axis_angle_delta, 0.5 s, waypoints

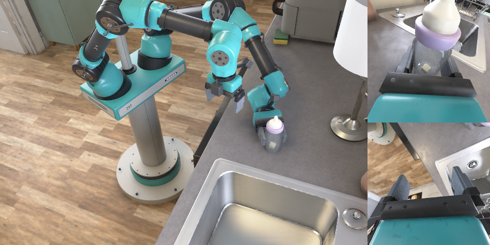R 720 -149 205, 0 0 -100, 100 4 0, 94. L 861 -66 51, 74 -67 -11, -67 -74 0, 57. Camera 1237 -789 939, -53 47 -70, 73 68 -10

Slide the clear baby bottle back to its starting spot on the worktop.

right position: 0.0 0.0 0.0
left position: 0.0 0.0 0.0; gripper: 8.6
